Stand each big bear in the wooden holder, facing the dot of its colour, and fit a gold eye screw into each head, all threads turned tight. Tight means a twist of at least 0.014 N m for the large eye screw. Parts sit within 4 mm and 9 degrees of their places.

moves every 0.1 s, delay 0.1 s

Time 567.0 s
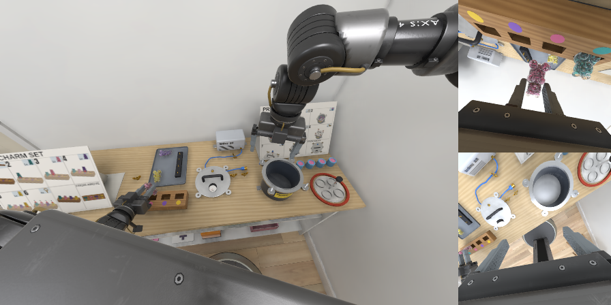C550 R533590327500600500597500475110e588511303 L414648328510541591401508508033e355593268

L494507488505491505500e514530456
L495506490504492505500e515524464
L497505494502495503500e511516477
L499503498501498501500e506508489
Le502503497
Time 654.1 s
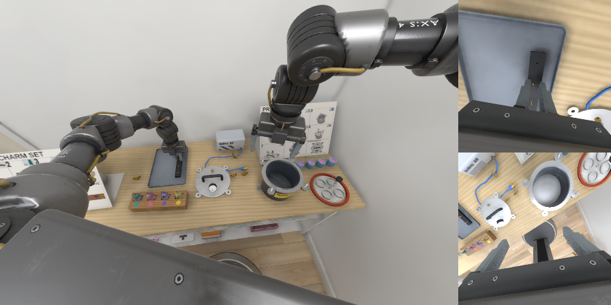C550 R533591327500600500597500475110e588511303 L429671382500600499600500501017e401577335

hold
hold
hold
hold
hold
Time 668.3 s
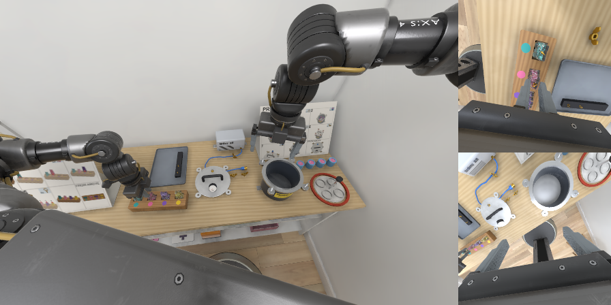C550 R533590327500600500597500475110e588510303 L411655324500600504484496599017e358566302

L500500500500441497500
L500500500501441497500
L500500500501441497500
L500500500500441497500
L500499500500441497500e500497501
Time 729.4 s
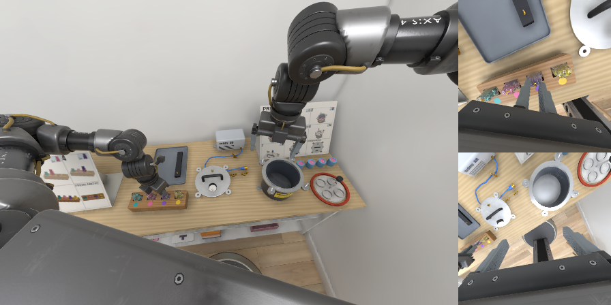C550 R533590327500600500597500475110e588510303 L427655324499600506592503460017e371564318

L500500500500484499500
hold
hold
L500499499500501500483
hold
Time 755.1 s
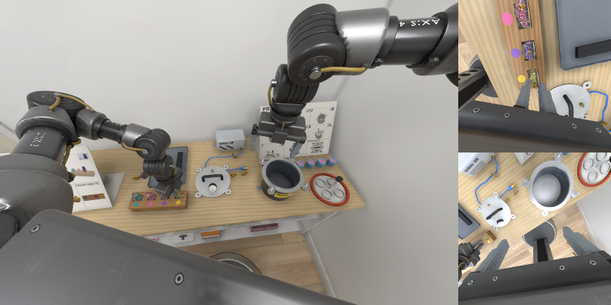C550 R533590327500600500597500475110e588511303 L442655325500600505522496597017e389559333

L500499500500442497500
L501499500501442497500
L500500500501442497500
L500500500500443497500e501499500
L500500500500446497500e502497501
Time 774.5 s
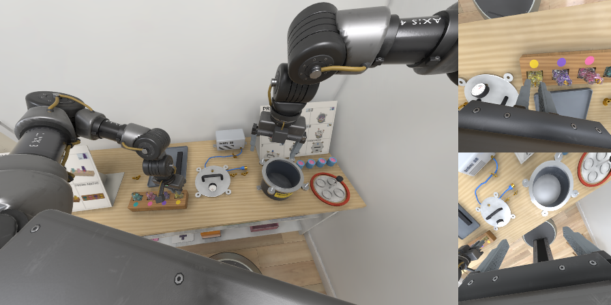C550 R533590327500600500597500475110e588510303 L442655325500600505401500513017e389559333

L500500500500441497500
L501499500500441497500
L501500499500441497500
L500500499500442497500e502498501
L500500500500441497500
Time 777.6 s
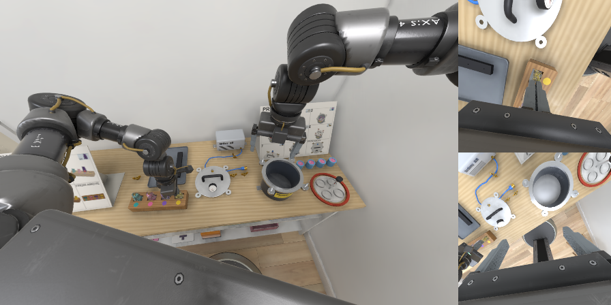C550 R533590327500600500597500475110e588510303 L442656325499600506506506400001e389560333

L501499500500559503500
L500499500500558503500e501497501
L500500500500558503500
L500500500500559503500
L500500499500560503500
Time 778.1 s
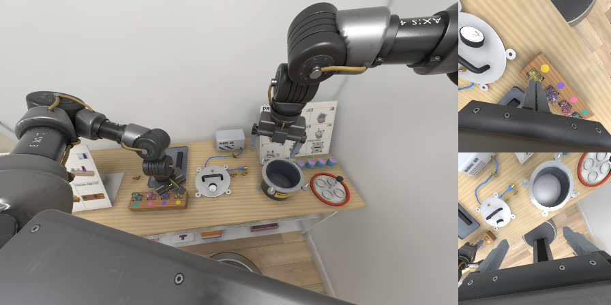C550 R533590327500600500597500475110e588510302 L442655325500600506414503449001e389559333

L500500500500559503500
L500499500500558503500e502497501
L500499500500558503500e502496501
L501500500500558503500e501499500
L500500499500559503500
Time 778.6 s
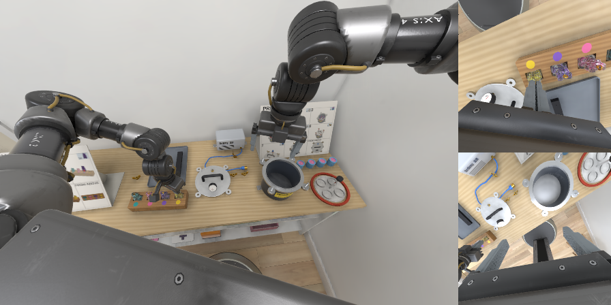C550 R533590327500600500597500475110e588510302 L442655325500600505416497554001e389559333

L500500499500559503500
L500500500500559503500e501499501
L501500501500559503500e502498501
L501500500500559503500e501498501
L500500500500560503500
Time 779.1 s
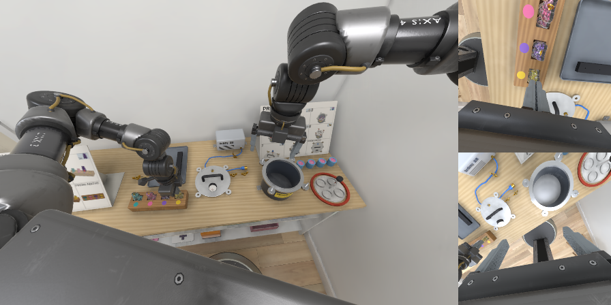C550 R533590327500600500597500475110e588510303 L442655326500600505511495599001e390559333

L499500499499560503500
L500500500499558503500
L500500500500556503500e501498501
L500500500500537502500
L500499500500514501500
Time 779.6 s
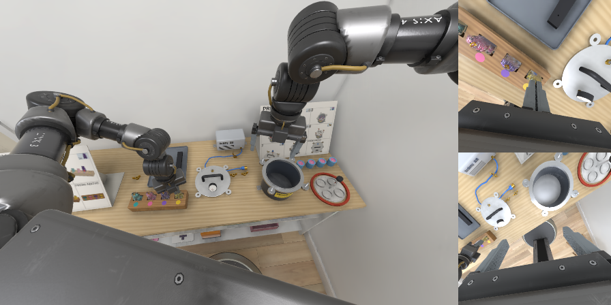C550 R533590327500600500597500475110e588510302 L443655325500600505594499535001e390559333

hold
hold
L500500500500500500516
hold
hold
hold
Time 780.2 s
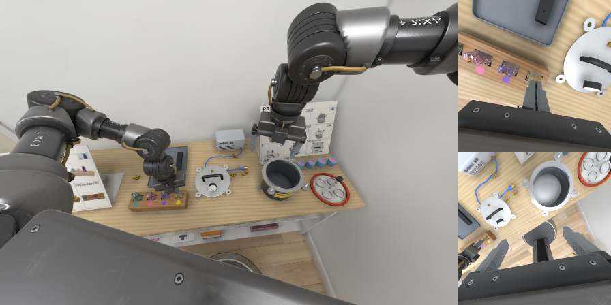C550 R533590327500600500597500475110e588510303 L443655325499600505597500523002e390559333

hold
hold
L500500500500497500500
L500500500500477499500
L500500500500455498500
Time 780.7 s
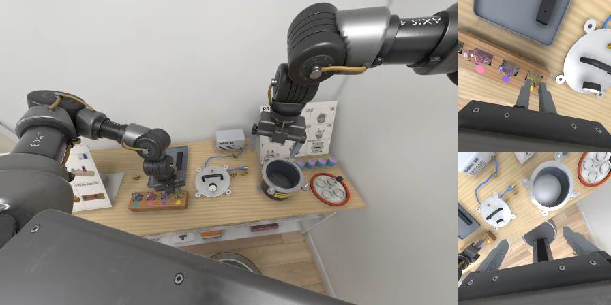C550 R533590327500600500597500475110e588510303 L443655326499600505596499529017e390559333

L500499500500444497500
L500499499501441497500e499499500
L500500499501441497500e500498501
L501500499500441497500e500499501
L500500500500441497500e499500500
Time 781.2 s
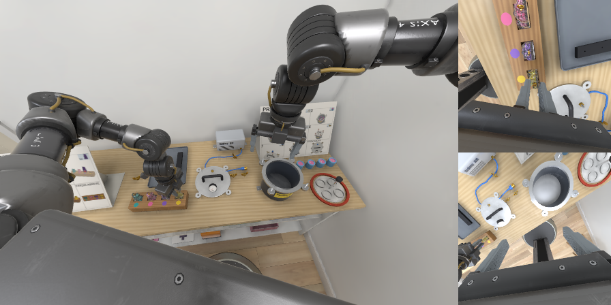C550 R533590327500600500597500475110e588510303 L442656326500600505522495598017e389559333

L500499500500442497500e499499500
L500500500500442497500
L500499500501441497500
L500499500501440497500
L500500499500441497500e500499500
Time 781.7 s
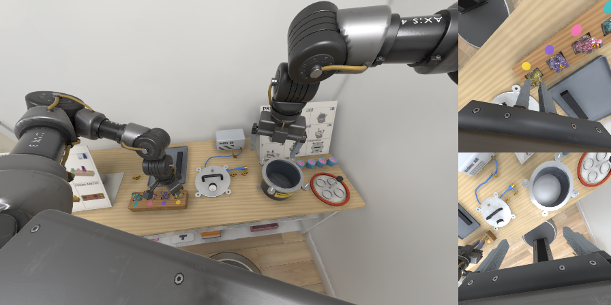C550 R533590327500600500597500475110e588510302 L442655326500600505423497563017e389559333

L500500500500441497500e501498501
L501499500500441497500e501499501
L500500500500441497500e500501500
L500500500500441497500
L500500500500441497500
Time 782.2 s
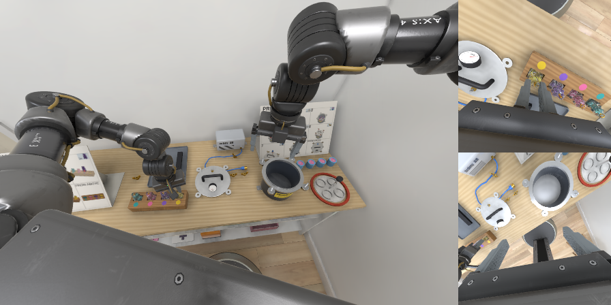C550 R533590327500600500597500475110e588510302 L442655325500600506409502459017e389559333

L500500500500441497500e501498501
L500500500500441497500
L500499500500441497500
L500499499500441497500
L500500500500441497500
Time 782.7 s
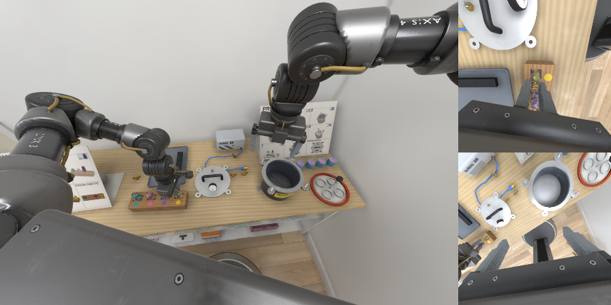C550 R533590327500600500597500475110e588510303 L442655325500600506496506400017e389559333

L500500500500441497500e502498501
L500500500500441497500
L501500500500441497500
L500500500500444497500
L500500500500464498500
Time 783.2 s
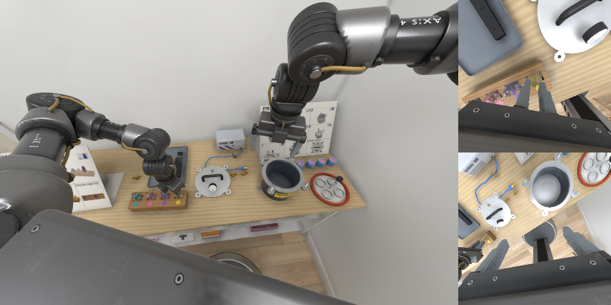C550 R533590327500600500597500475110e588510303 L443655325499600505587503451017e389560333

L500500499500486499500
L500500499500497500500
hold
hold
L501499500500501500483
hold
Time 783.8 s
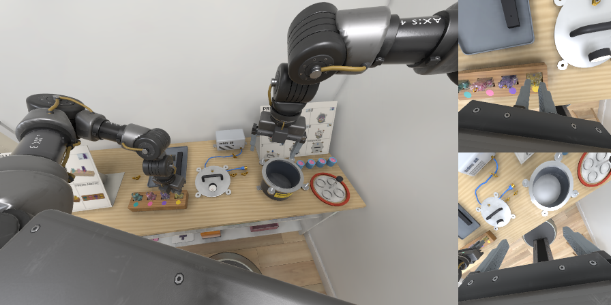C550 R533590327500600500597500475110e588510303 L442655325499600505596502472017e389560332

L500500500500500500500
hold
L500500500500503500500
L500500500500522501500
L500500500500544502500e502496501
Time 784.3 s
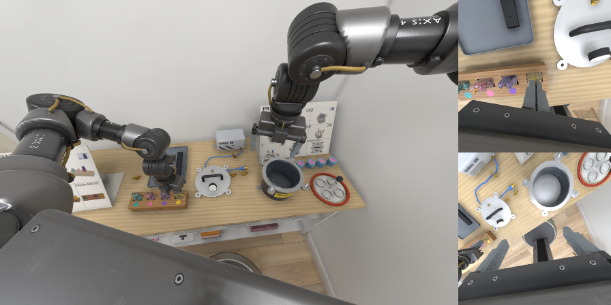C550 R533590327500600500597500475110e588510303 L443655325499600505595502470001e389560333

L500500500500555503500
L500500500500558504500
L500500499500558503500
L500500500500558503500
L500500500500558503500e502498501
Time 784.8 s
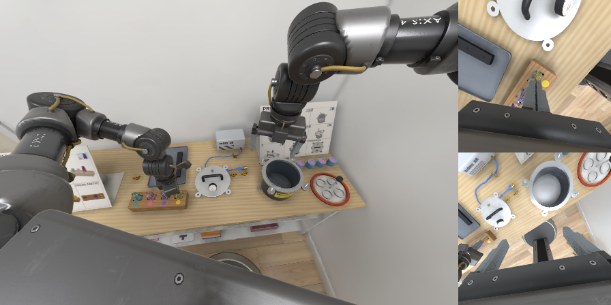C550 R533590327500600500597500475110e588510303 L442655325499600506529506405001e389560333

L500500500500558503500e502497501
L500500500500558503500e501498500
L500501500500558503500
L501501500500558503500
L501501499500556503500
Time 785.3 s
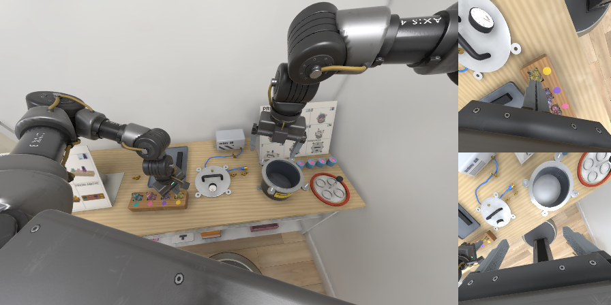C550 R533590327500600500597500475110e588510303 L442655325500600506429504430001e389559333

L500501499500546503500
L500501500500533502500e501498501
L501501500500526501500
L501501500500525501500
L500501499500524501500
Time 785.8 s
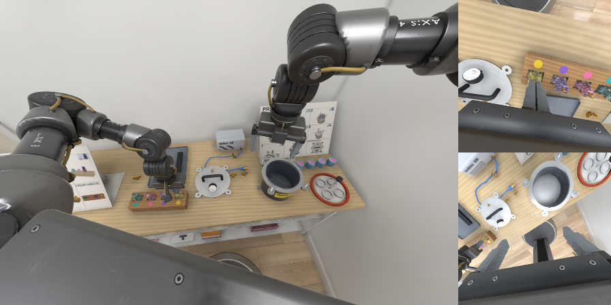C550 R533590327500600500597500475110e588510303 L442655325500600506400500496001e390560333

L500501500500524501500
L500501500499524501500
L500501500499525501500
L500500500500525501500
L500500500500500500500
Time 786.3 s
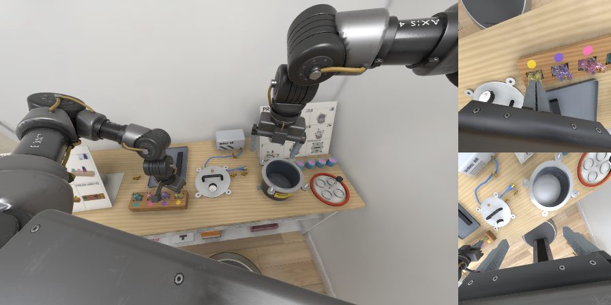C550 R533590327500600500597500475110e588510303 L442655325500600505411498545001e389560333

hold
hold
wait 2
L500500500500500500516
hold
hold
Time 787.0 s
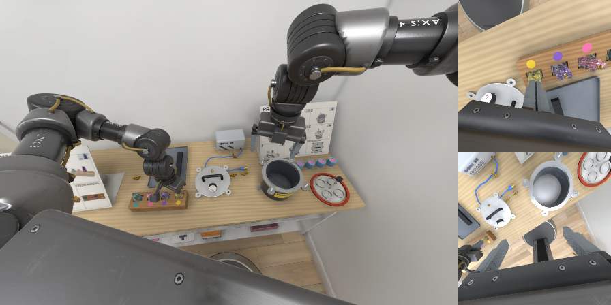C550 R533590327500600500597500475110e588510303 L442655325500600505411498545001e389560333

hold
hold
hold
L500491500500500500533
L500481500
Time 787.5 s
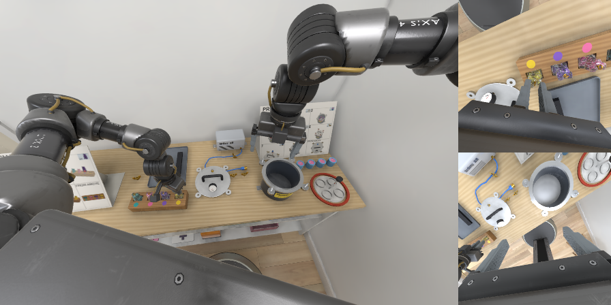C550 R533590327500600500597500475110e588510303 L442655325500600505411498545024e389560333

L500471501
L500463503e500466502
L499459507e499457499
L498459511e497459496
L498464514e496463494
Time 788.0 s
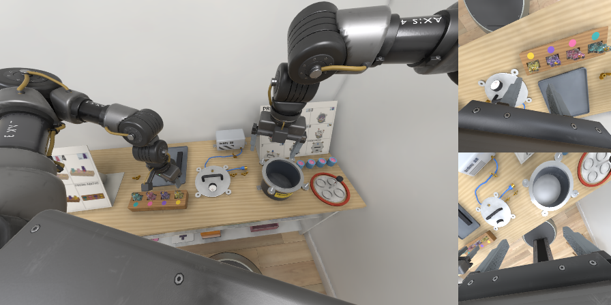C550 R533590327500600500597500475110e588510303 L442636328501600505411498545050e388545333

L498472515e497469494
L498485509
L500494504
hold
L500500500
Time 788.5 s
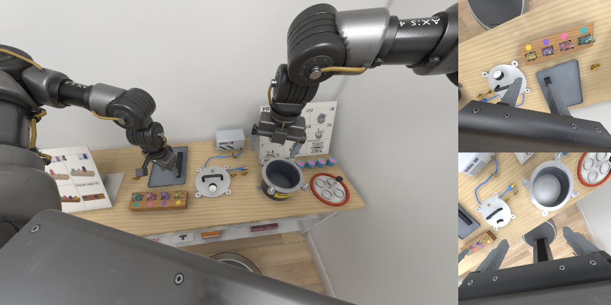C550 R533590327500600500597500475110e588510303 L441627333500600505411498545050e386534330

hold
hold
hold
hold
hold
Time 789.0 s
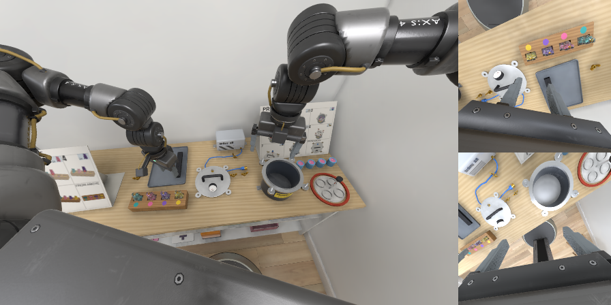C550 R533590327500600500597500475110e588510303 L441627333500600505411498545050e386534330

hold
hold
hold
hold
hold
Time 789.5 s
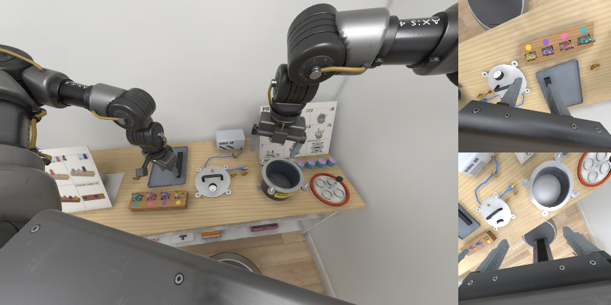C550 R533590327500600500597500475110e588510303 L441627333500600505411498545050e386534330

done
